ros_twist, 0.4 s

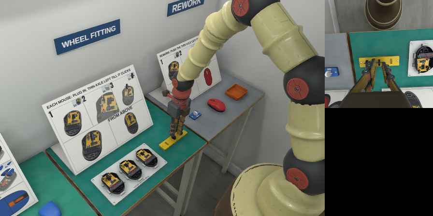R 509 -181 54, 0 0 -100, 18 98 0, 18. Base. Camera 148 563 910, 38 -65 -66, -82 -56 8

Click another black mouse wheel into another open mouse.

twist: {linear: {x: 0.001, y: 0.000, z: -0.031}, angular: {x: 0.00, y: 0.01, z: 0.03}}
gripper: {position: 0.018}
cmd_vel: {linear: {x: 0.000, y: 0.000}, angular: {z: 0.000}}
